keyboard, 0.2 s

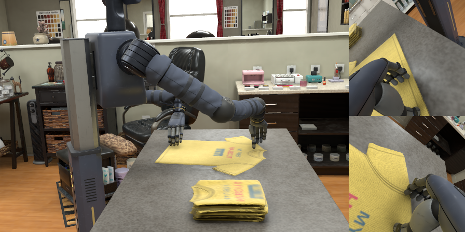R 343 522 1632, 0 100 0, 27 0 96, 60, tips 15 9 124, 21 84 126, 4 85 125, -12 85 122, -27 87 110. L -24 522 1721, -1 100 0, 25 0 97, 60, tips 15 -10 125, 21 -84 126, 4 -85 125, -12 -85 122, -28 -87 109. Base. Camera 543, -1 23 97, 100 4 0

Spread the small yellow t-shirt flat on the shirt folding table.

L> a1
